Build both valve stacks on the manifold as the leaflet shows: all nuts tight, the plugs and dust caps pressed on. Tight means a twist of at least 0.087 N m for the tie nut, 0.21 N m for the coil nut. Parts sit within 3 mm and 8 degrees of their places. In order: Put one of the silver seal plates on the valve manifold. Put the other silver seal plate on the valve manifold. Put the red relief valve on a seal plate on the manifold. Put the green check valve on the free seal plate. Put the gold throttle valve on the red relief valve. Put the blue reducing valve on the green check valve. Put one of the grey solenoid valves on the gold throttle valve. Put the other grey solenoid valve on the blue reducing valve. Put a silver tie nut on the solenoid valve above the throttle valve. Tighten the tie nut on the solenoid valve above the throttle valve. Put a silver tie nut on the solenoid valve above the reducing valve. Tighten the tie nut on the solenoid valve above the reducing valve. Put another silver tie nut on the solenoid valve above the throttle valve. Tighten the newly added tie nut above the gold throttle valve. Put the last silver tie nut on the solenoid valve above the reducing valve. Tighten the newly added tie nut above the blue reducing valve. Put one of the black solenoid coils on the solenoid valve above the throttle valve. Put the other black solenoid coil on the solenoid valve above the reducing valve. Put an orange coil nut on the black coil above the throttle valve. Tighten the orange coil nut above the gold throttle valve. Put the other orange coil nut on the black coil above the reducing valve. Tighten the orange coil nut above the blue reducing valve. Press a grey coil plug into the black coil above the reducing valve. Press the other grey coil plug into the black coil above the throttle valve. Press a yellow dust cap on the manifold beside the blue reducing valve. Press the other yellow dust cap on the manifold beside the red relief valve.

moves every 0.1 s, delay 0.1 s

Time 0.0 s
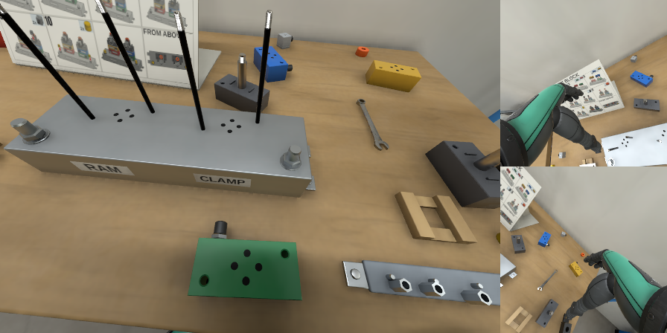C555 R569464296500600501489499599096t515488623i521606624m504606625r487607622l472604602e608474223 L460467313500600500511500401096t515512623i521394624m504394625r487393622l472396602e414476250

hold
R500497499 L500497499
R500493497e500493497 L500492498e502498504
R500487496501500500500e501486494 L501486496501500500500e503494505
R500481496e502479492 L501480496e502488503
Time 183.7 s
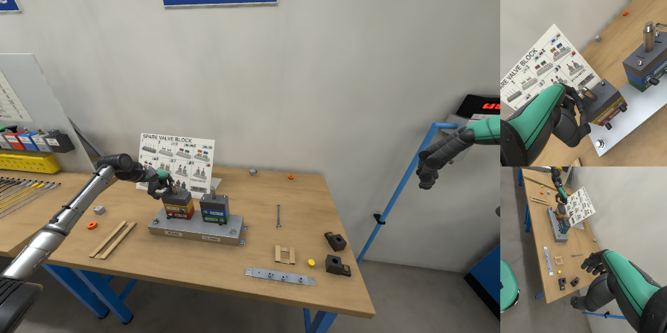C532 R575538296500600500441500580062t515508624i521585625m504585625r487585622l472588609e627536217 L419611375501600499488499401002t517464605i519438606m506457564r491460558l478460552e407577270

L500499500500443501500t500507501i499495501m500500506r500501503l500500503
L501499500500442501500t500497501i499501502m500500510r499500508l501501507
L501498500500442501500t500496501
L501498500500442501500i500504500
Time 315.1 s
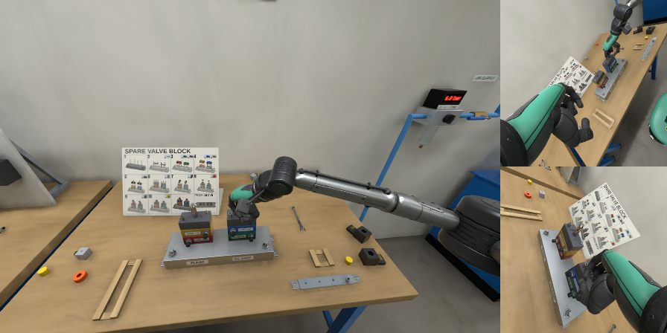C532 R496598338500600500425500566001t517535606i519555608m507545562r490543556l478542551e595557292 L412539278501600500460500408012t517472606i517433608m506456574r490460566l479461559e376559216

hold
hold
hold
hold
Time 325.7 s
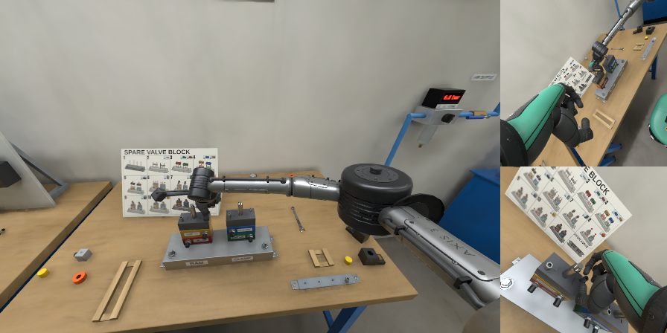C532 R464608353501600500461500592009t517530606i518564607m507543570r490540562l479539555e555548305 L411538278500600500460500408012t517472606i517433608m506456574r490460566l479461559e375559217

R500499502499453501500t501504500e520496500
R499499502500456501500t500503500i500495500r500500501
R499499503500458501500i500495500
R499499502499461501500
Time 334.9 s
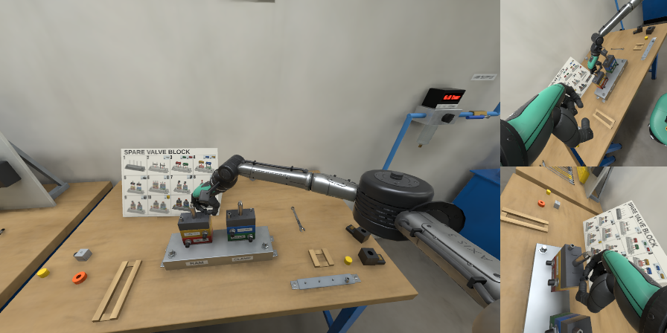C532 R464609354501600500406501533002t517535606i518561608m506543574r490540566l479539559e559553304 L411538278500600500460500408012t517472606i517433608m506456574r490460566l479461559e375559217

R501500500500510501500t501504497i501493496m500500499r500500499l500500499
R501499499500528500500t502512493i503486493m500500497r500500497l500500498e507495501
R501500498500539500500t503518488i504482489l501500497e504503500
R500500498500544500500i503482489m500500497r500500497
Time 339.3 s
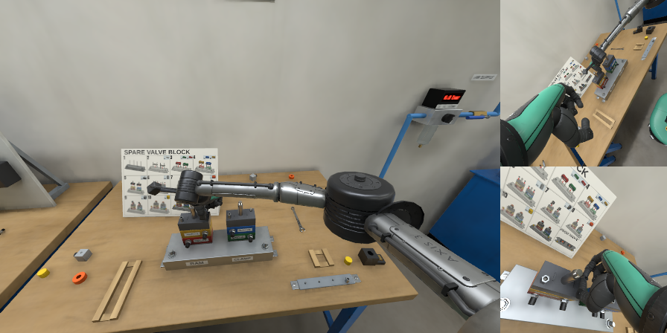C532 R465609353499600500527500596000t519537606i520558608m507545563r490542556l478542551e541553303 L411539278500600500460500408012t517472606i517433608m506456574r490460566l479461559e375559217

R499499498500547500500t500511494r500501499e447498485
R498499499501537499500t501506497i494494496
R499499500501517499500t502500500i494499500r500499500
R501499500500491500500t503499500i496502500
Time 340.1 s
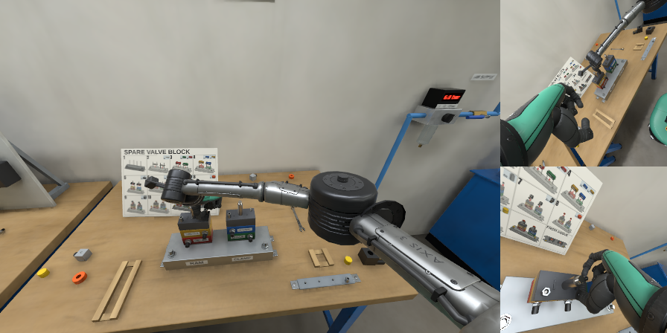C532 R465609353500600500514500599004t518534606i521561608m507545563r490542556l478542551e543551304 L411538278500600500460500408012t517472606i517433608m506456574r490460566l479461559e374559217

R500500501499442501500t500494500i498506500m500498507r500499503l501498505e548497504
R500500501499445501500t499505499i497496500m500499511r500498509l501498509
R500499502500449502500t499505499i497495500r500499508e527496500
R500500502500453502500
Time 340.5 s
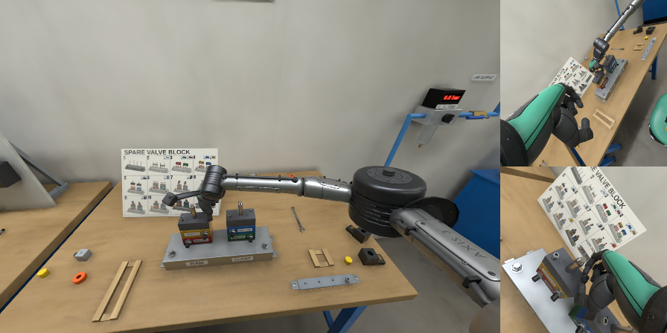C532 R464609353501600500439501579003t518534607i519561608m507543573r490540564l479539559e559550305 L411539278500600500460501408012t517472606i517433608m506456574r490460566l479461559e375559217

R499499503500456501500t500502500i499500500l500500501
R499499502500458501500t500501500
R499499501499469502500
R499499501499488502500t500499499i501497499
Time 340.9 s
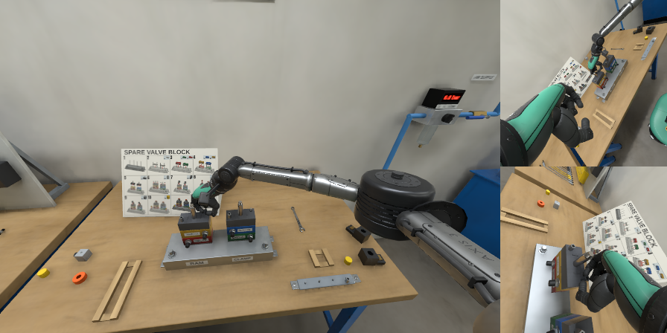C532 R464609354500600500406500534002t518535606i518561608m507544574r490540566l479539560e559553304 L411539278500600500460500408012t517472606i517433608m506456574r490460566l479461559e375559217

R500500500500509500500t501505496i502491495m500500497r500500498l500500498e503493501
R501500500500527499500t502513492i503485491r500500497e507492501
R501499499500538500500t502517489i503483489m500500497l501500497e504502500
R501499498500543500500t502516491m500500497r500500497
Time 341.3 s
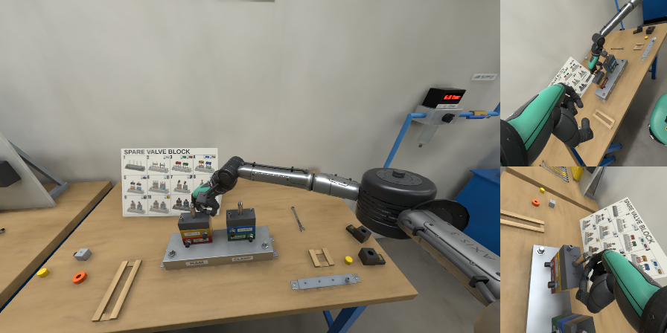C532 R465609354500600500420500560000t518537605i520558607m507544571r490540564l479539558e561552304 L411538278500600500460500408012t517472606i517433608m506456574r490460566l479461559e375559216

R501499497500546500500t502517490i502482489m500500497r500500497l501501497
R501499497501547500500m500500497r500500497
R500499498501547500500t501515490m500500497r500500497l500500498
R500500498500547499500t500514491i503483489m500500497r500500497l500500498e465501498
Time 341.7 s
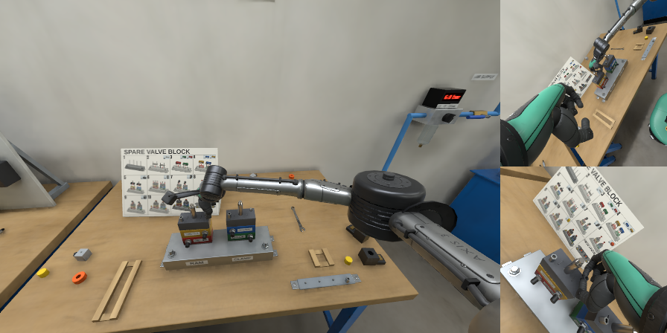C532 R465609353499600500466499594000t519538605i519558608m507544568r490540561l479540555e557552304 L411538278500600500460500408012t517472606i517433608m506456574r490460566l479461559e375559217

R500500498500547499500t500513492i503484490m500500497l500500498
R500499498500547499500t500511493i503486491m500500497r500501498l500501498
R500499498500547500500t500511494l500501498e453500490
R500499498500547500500t500510494i503487492m500501498r499501498
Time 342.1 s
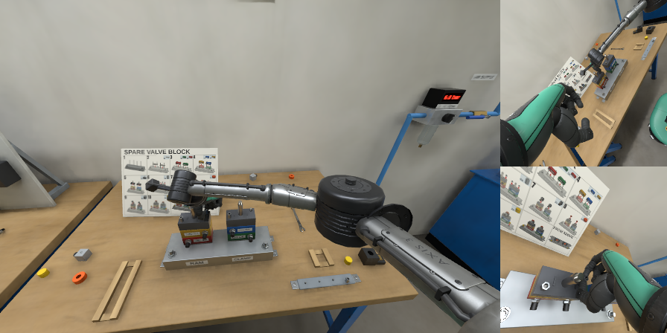C532 R465609353499600500539500592000t519537606i518558608m507544564r491541558l479541552e536553302 L411538278500600500460500408012t517472606i517433608m506456574r490460566l479461559e375559217

R500499498501540499500t500507496i502491495r500500499
Rt500502499i500498499m500500501r500500501l500500501
R501499498500497499500t500499500i500501500
R501499499499471500500t500498500i500502500r500500501e534495514
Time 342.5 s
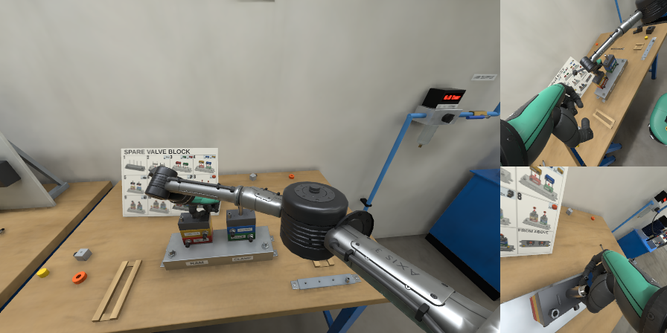C532 R465609352500600501565499576000t519537606i518559608m507544564r490541558l478541552e526554298 L411539278500600500460500408012t517472606i517433608m506456574r490460566l479461559e375559217

R502500501499452500500t500497501i500502500
R502500501499444500500t500497500i500502500
R501500500499443501500t500494502i499506500m500499502r500500502l500500501e556495510
R500500501499443501500t499494501m500499506r500500503l500500503
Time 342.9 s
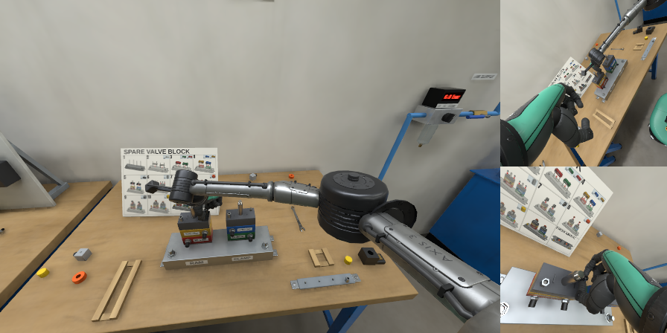C532 R465609353500600500497500600005t519533606i518562608m507544565r490541558l478541553e547551304 L411538278500600500460500408012t517472606i517433608m506456574r490460566l479461559e374559217

R500500501499444501500t499505500i501494499m499500509r500499508l501498507
R500500501500448501500t499506499i501494499e530498500
R500499502500452502500t500505499e519495500
R499499502499455502500t500502500i500500499l500500501
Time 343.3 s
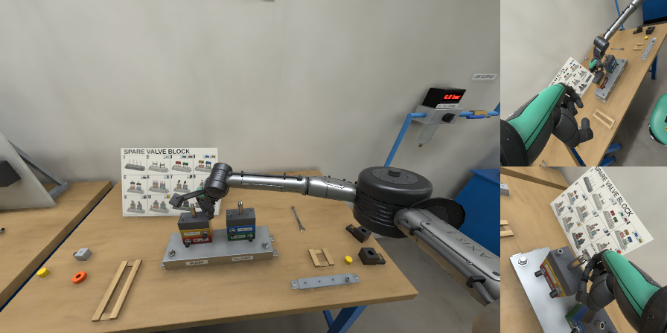C532 R464609353501600500429501571001t518536606i518561608m506544573r491540566l479539560e560550304 L411538278500600500460500408012t517472606i517433608m506456574r490460566l479461559e374559217

R499499502499457501500t500500501
R499499502500466501500
R499499501500485502500t501502497i501494498r500500499l500500499
R500500500500506501500t501510492i502487493m501500497r500500497l500500497
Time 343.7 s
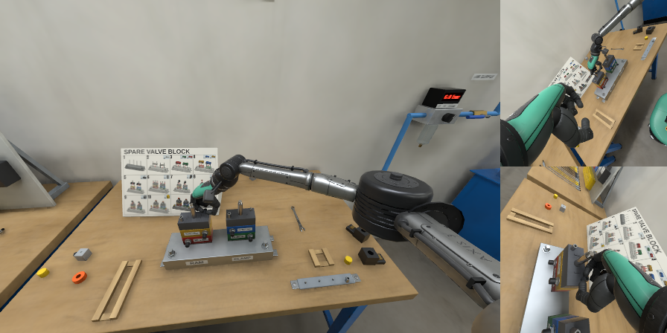C532 R464609353500600500405500532001t518536607i518560607m506544574r490540566l479539560e559553304 L411538278500600500460500408012t517472606i517433608m506456574r490460566l479461559e375559217

R501500500500525500500t502517488i503482489l501500497
R501500499500537500500m500500497r500500497e503500500
R501499499500543500500t502517489i504482489m500500497r500500497l501501497
R501499498500546500500m500500497
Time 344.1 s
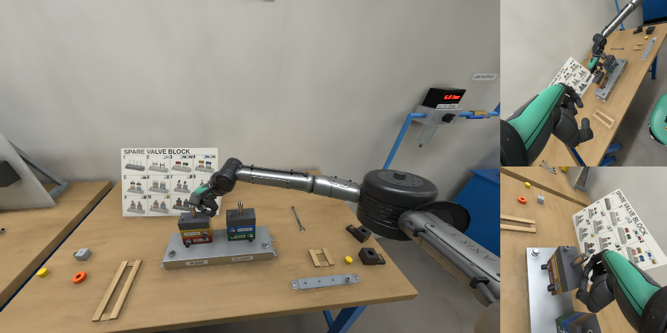C532 R464609354500600500430500571000t519537605i520558607m506544570r491540562l479539556e560552304 L411538278500600500460500408012t517472606i517433608m506456574r490460566l479461559e375559217

R501500498500546500500m500500497r500500497
R501500498500547500500t501516490m500500497r499500497l500500498
R501500498500547499500t500514491i503484490m500500497l500500498
R501499498500547499500t500513492i503485491m500500497r500501497l500500498
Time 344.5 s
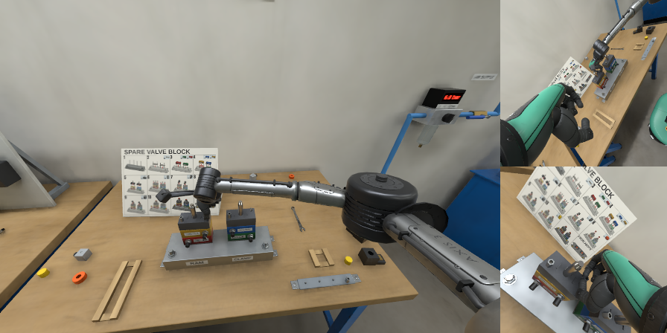C532 R465609353499600500489500599000t519537606i519558607m506544566r490540559l479540553e551554304 L411538278500600500460500408012t517472606i517433608m506456574r490460566l479461559e375559217

R501499498501547499500t500512493i503486492m500500497r500501498l500501498e456501494
R500499497500547499500t500511493i502487492m500501498e452496491
R500499498500546499500t499510494r500501499
R500499498500541499500t500507496i502491495
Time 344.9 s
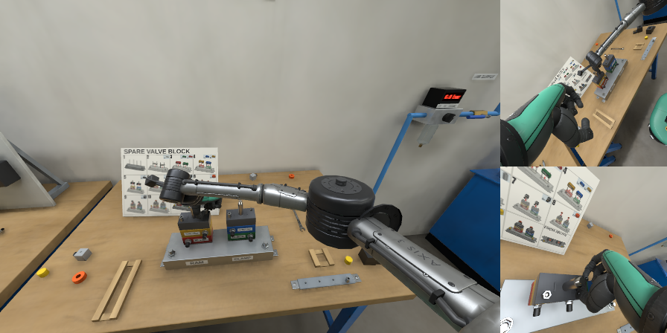C532 R465609352499600500553500585000t519537606i518558607m506545563r490541557l479541551e532553300 L411538278500600500460500408012t517472606i517433608m506456574r490460566l479461559e375559216

R501499498500523500500t500502499i500497499
R501499498500500500500t501500500i500501500m500499501r500499501
R501499499500473500500t500499500i499502500e532497512
R502500500500453500500t500498500i500502500
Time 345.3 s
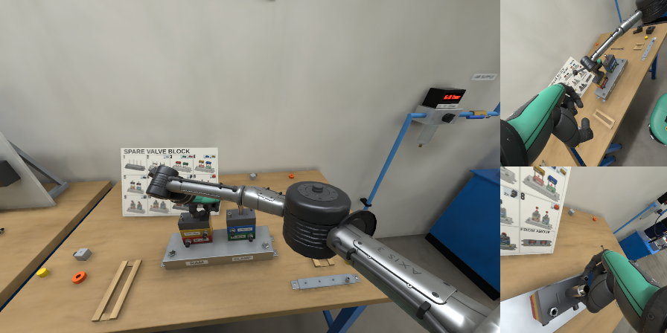C532 R465609352500600500556500583000t520536606i518559608m506544564r491540557l479541551e530553300 L411538278500600500460500408012t517472606i517433608m506456574r490460566l479461559e375559217

R502500500499444500500t500497500i500502500
R501501500499443500500t499493501i499506499m500500502r500500502l500499501e554494511
R500500501499442501500t499493501i499506499m500500506r500500503l500499504
R500500501499443501500t498504500i500496500m500500510r499500508l500498508
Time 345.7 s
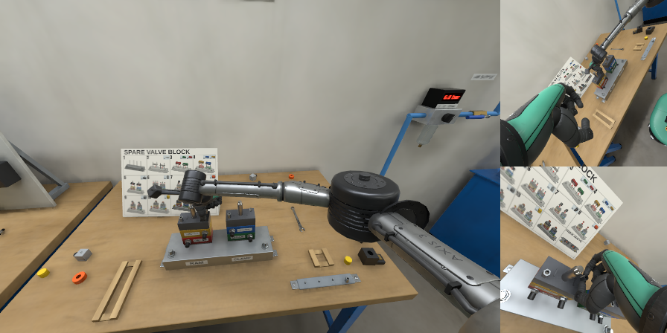C532 R465609353501600500479500598009t519530607i518565607m506544566r491540559l478540553e552552304 L411538278500600500460500408012t517472606i517433608m506456574r490460566l479461559e374559217

R499499502500447501500t499505500i501496501e531498500
R499499502500452502500t499505499e519494500
R499498502500455502500t500502500i500500499
R499498502500457501500t500501500i500501500
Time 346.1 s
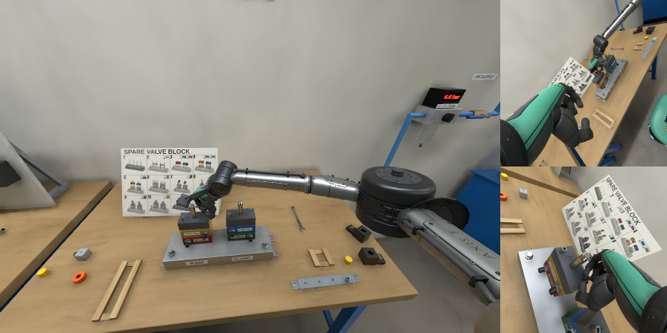C532 R464609353501600500420500560002t517535607i518561608m507544574r490540566l478539559e561550304 L411538278500600500460501408012t517472606i517433608m506456574r490460566l479461559e374559217

R499499502500463501500
R499499501499478502500t500502499
R499500500499492501500t500500498i500497498
Rt501507495i501491495m500500497r500501498l501501498
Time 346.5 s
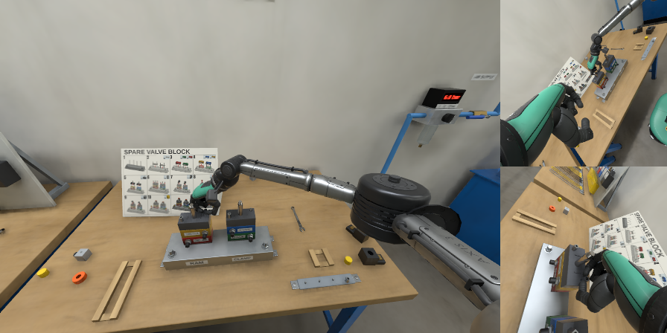C532 R464609353500600500404500529002t518536606i518561608m507544574r490540566l478539559e559554304 L411538278500600500460500408012t517472606i517433608m506456574r490460566l479461559e375559217

Rt502514491i503485491r500500497
Rt502518489i503484491m500500497l501501497
R500499501500502500500m500500497r500500497
R500499501501505500500t502518489i501484491m500500497r500500497l500500498
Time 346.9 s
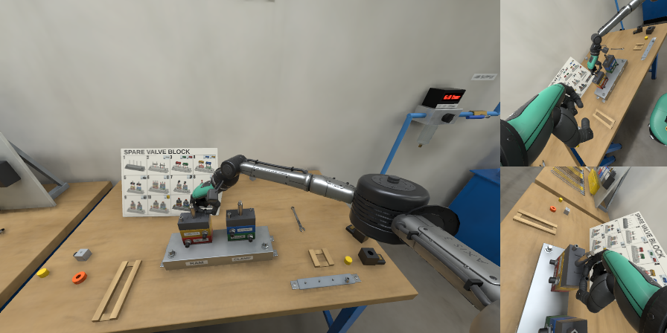C532 R464609354500600499405500530000t518537606i520558606m507544571r490540563l479540557e558554304 L411538278500600500460500408012t517472606i517433608m506456574r490460566l479461559e374559217

R501499501501514499500i502484490m500500497l500500498
R501499501500527499500m500500497r500500497l500500498
R501499500500538500500t502516489i502485490m500500497l500501498
R502500500500543500500t502515490i503486491m500500497r500501497l500501498
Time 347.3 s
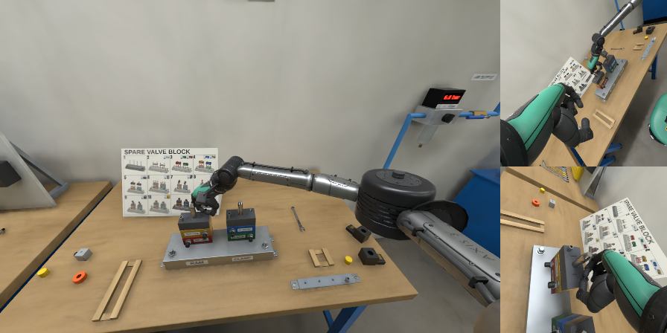C532 R464609354500600500420500560000t518537606i519558607m507544567r490540559l478540554e561550305 L411538278500600500460500408012t517472606i517433608m506456574r490460566l479461559e375559217

R502500500500545500500t501514491i502487492m500500497l500501498
R502499500500547500500i503488493r500501498l500501498
R501499499500547500500t500513492m500501498r500501498
R500499499500546500500
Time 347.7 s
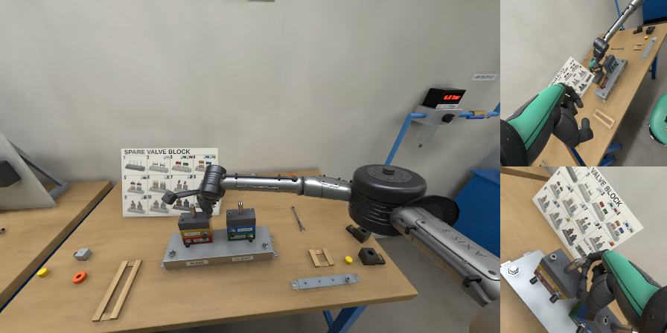C532 R465609353500600500474500597000t517537606i526556607m507544564r490541557l478542552e553550305 L411538278500600500460500408012t517472606i517433608m506456574r490460566l479461559e375559217

R499499499500546499500t502512493i494491494r500501499e459502496
R499499500500547499500t504511493r500502499
R501499500500547499500t505510494i496491494
R501498499500546500500t503510494i502491495
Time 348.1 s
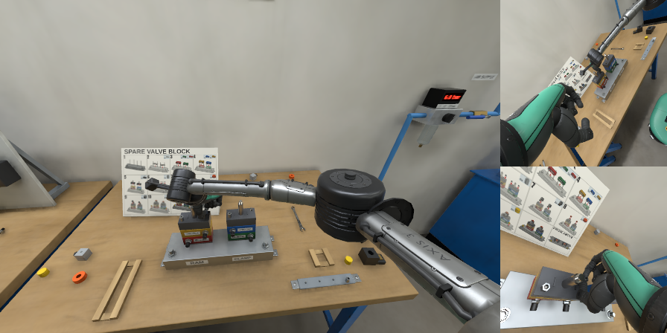C532 R465608353500600500532500595000t518536606i518557607m507545563r490543556l478542551e541551303 L411538278500600500460500408012t517472606i517433608m506456574r490460566l479461559e375559217

R500498499500539500500t501507496i501495497e454500483
Rt499502499i500499499r500499500
R500499500500497500500t499500500i500501500
R501499500500470500500t499498500i499502500
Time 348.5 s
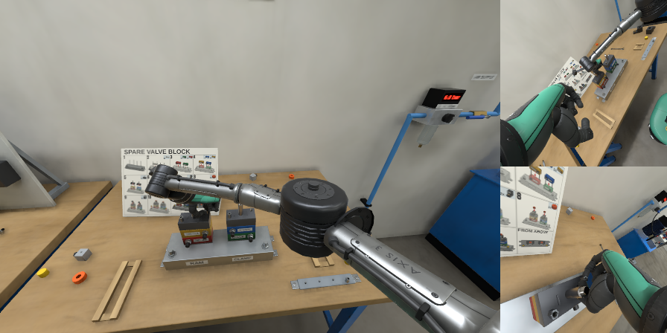C532 R465609353500600500566500575001t518536607i518558607m507545563r490543556l478542551e526552298 L411538278500600500460500408012t517472606i517433608m506456574r490460566l479461559e375559217

R502500501500451500500t500498500i500502500e554495519
R503501500499444500500t500497501i500503500
R502501500499443500500t499494500i499506500m500499503r500499502l500499501
R500501500499442501500t499493499m500499506r500499504l500500503e550497505
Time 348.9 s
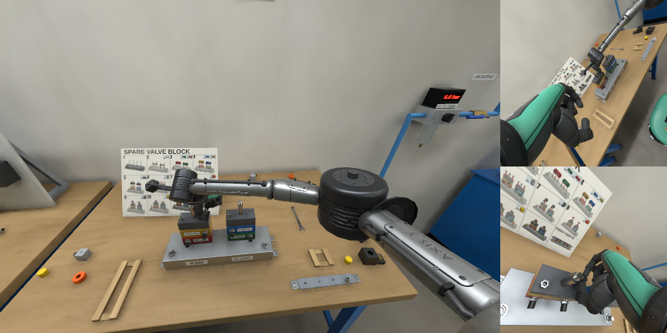C532 R465608353501600500498500600006t518532607i518562608m507545563r490542556l478541551e547550304 L411538278500600500460500408012t517472606i517433608m506456574r490460566l479461559e374559217

R499500500499443501500t499505499i500495500m500499511r500498510l501498508
R499499500499447501500t500505500i501495500l501498507e530497500
R499500501499451502500t500504500e519497500
R498499501499455502500t500501500
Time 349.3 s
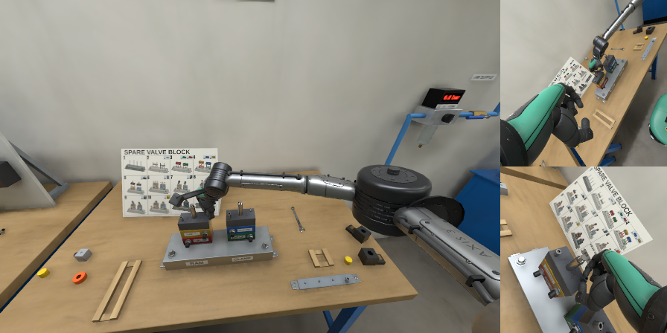C532 R465609354502600500429501571003t517534607i518560608m507543574r490540566l479539559e559549305 L411538278500600500460500408012t517472606i517433608m506456574r490460566l479461559e374559217

R498499501500457502500t500501500
R498499500500465502500t500502500
R499499500500484501500t500503500i499500500
R500499500500505501500t501500499i500498499
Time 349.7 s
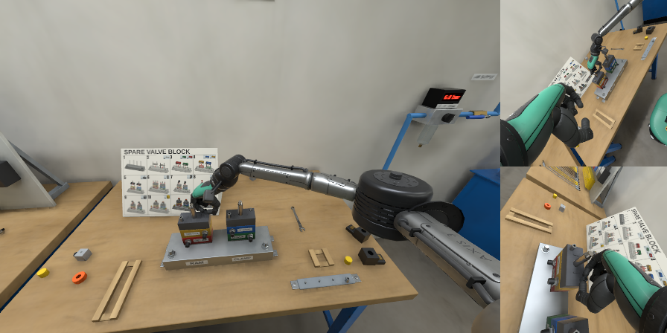C532 R464609354500600500405500532001t517535607i518559608m507544574r490540566l479539559e559552304 L411538278500600500460500408012t517472606i517433608m506456574r490460566l479461559e375559217

R501500499500524500500t501506496i501493497m500500498r500500498l500500499
R501500499500537500500t502513492i503487493m500500497r500500497l501500497e506501499
R500499498500543500500t502518489i504482489m500500497
R500499498500546500500m500500497r500500497l501501497
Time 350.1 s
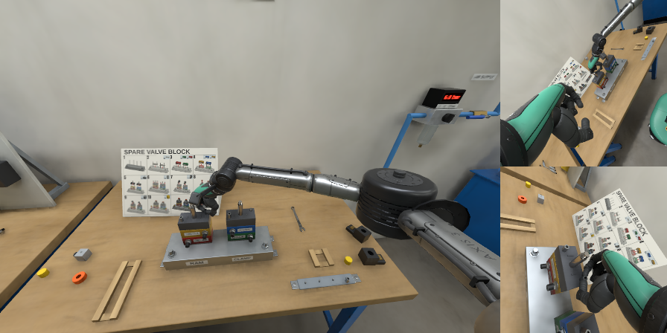C532 R465609354500600500429500571000t518537605i522558607m507544572r490540563l479539557e560552304 L411538278500600500460500408012t517472606i517433608m506456574r490460566l479461559e374559217

R500499497500547500500i500482488m500500497r500500497l501500498
R500499498501547500500t502516490i503483489m500500497l500500498
R500499498501547499500t502515491i503484490m500500497r500500497l500500498e465501499
R500499499500546499500t502514492i503485491m500500497l500500498
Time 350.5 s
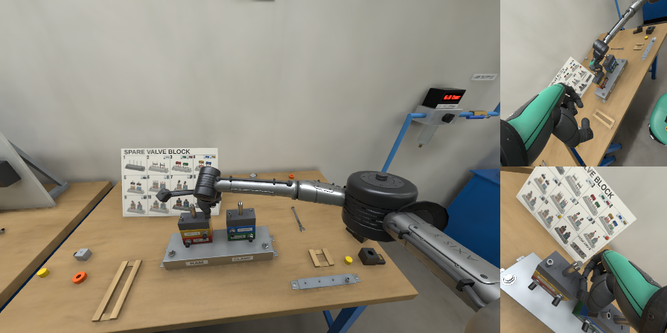C532 R465609353500600500489500599000t518537606i518558608m507544568r490540560l479539554e550552304 L411538278500600500460500408012t517472606i517433608m506456574r490460566l479461559e375559217

R500499499500546499500t502512493i503486491m500500497r500501497l500501498
R499499499500547499500t502511493i503488492m500500497l500501498e451501489
R499499499500547499500t501510494i502489493e448496485
R499498499500542499500t501507497i502493496
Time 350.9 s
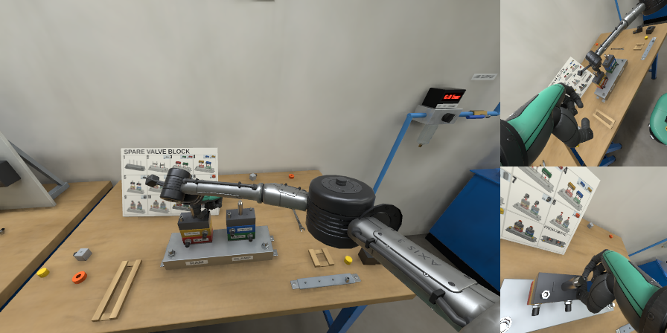C532 R465609353500600500552500585000t518536606i518557608m507544564r491541557l479541552e531553300 L411538278500600500460500408012t517472606i517433608m506456574r490460566l479461559e374559217

Rt500502499i500498499m500500501l500500501
R500499500500500500500t500499500i500501500r500500501
R501499501500473500500
R502500501500454500500t501498500i500502500e551495518
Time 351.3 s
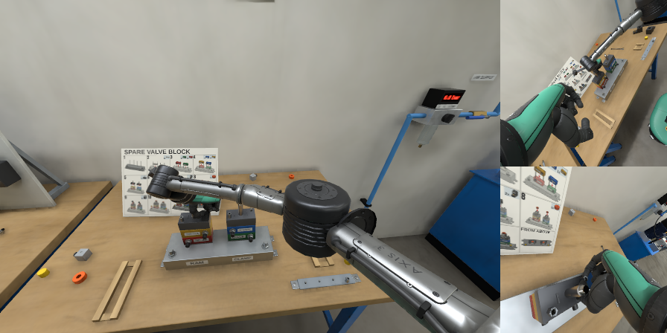C532 R465609353500600500556500583001t517535606i518558608m507544565r491541558l478541553e530553300 L411538278500600500460500408012t517472606i517433608m506456574r490460566l479461559e375559217

R502500501499445500500t501497500i500503500
R501501500499443500500t500494501i499507500m500500502r500500501l500499501
R500500501499442501500t499492500m500500505r500498503l500500503e550497506
R500500501499443501500t499503500i500495499m499500509r499500508l501499506
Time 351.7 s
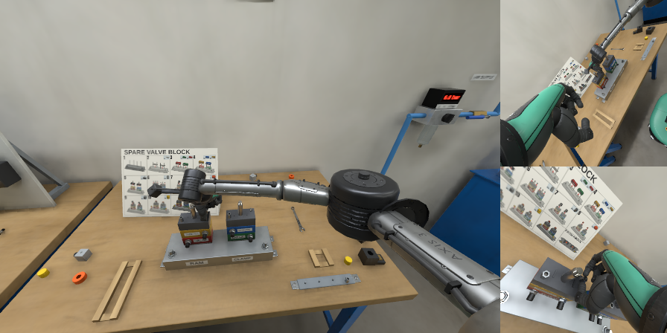C532 R465609353501600500479500598010t518529607i518564608m507544567r491540559l478540554e551551305 L411539278500600500460500408012t517472606i517433608m506456574r490460566l479461559e374559217

R500499501499447501500i501494500e532498500
R499500501499451501500t500504500e519496500
R499499502500455502500t500502500i500499500m500500501r500500501
R499499502500457502500
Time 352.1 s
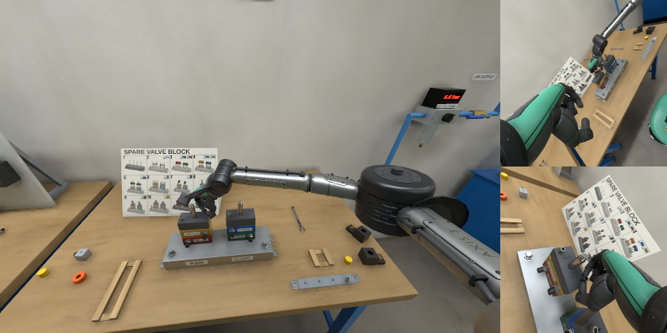C532 R464608354501600500420501560003t517533607i518560609m506543574r490540566l479539559e560550305 L411538278500600500460500408012t517472606i517433608m506456574r490460566l479461559e374559217

R499499501500464501500t500502499i500500499
R499500500499482501500t500503499
R500500500499503501500i500499499
R501500499500523500500t501507496i501491496m500500498r500500498l500500499
